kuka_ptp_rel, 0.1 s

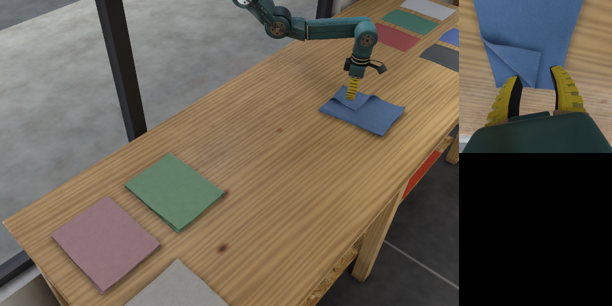R joints -36 -35 68 63 0 -97 13, 290 138 78, -1 -1 -100, 39 -92 0, 56. Torso joints 495. Base. Camera 834 -1114 1026, -49 52 -70, 74 68 -1

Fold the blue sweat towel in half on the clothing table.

PTP_REL {A1 0.34, A2 0.86, A3 -0.89, A4 -0.84, A5 0.26, A6 1.20, A7 -4.26}
GRIP(52.1)
